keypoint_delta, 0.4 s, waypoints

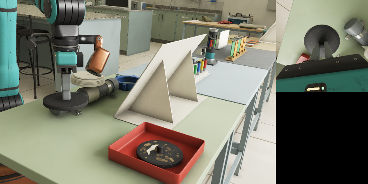R -178 263 704, 0 100 -1, -31 1 95, 16. Camera 386, 2 33 94, 100 -7 0

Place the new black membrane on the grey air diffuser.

R515464674495501517505501487
